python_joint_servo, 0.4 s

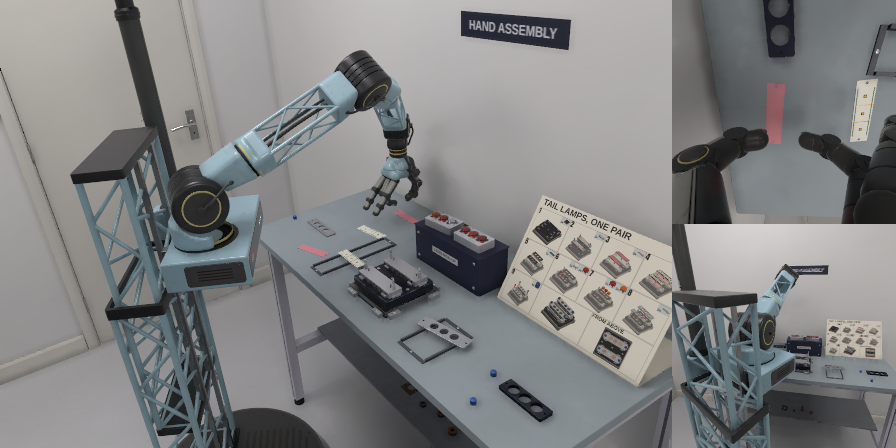R joints -18 63 44 84 -50 54 -131, 612 545 65, 1 1 -100, -88 -47 -1, 36, tips 0 -31 158, 30 125 157, 0 28 160, -30 124 157. Torso joints 603. Base. Camera 405 -1268 936, -1 89 -46, 99 -4 -10
arm.servo_j([-0.317, 1.102, 0.767, 1.458, -0.877, 0.935, -2.294])
arm.gripper.move(0.036)
arm.move_thumb(0.000, -0.031, 0.158)
arm.move_index(0.030, 0.125, 0.157)
arm.move_middle(0.000, 0.028, 0.160)
arm.move_ring(-0.030, 0.124, 0.157)
torso.move(0.603)
base.move(0.000, 0.000, 0.000)

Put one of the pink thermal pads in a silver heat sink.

arm.servo_j([-0.319, 1.108, 0.763, 1.450, -0.877, 0.934, -2.290])
arm.move_thumb(0.000, -0.030, 0.158)
arm.move_middle(0.000, 0.029, 0.160)
arm.move_ring(-0.030, 0.125, 0.157)
